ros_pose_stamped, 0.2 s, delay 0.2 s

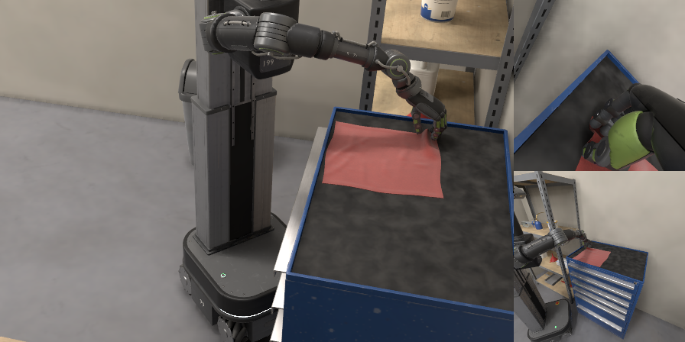R 527 206 976, 0 0 -100, 69 72 0, 20, tips 16 31 113, 25 66 113, 6 69 114, -11 68 111, -28 69 99. Camera 1634 -1031 1976, -68 44 -58, 53 85 2
pose: {position: {x: 0.5273, y: 0.2060, z: 0.9764}, orientation: {x: 0.372, y: 0.928, z: 0.001, w: 0.002}}
gripper: {position: 0.0201}
thumb: {thumb_x: 0.0160, thumb_y: 0.0313, thumb_z: 0.1132}
index: {index_x: 0.0246, index_y: 0.0660, index_z: 0.1128}
middle: {middle_x: 0.0062, middle_y: 0.0690, middle_z: 0.1141}
ring: {ring_x: -0.0114, ring_y: 0.0677, ring_z: 0.1114}
little: {little_x: -0.0282, little_y: 0.0686, little_z: 0.0992}

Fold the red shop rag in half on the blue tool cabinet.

pose: {position: {x: 0.5229, y: 0.2008, z: 0.9747}, orientation: {x: 0.372, y: 0.928, z: -0.001, w: 0.001}}
gripper: {position: 0.0124}
thumb: {thumb_x: 0.0158, thumb_y: 0.0382, thumb_z: 0.1131}
index: {index_x: 0.0246, index_y: 0.0691, index_z: 0.1130}
middle: {middle_x: 0.0062, middle_y: 0.0628, middle_z: 0.1141}
ring: {ring_x: -0.0114, ring_y: 0.0589, ring_z: 0.1114}
little: {little_x: -0.0281, little_y: 0.0681, little_z: 0.0992}
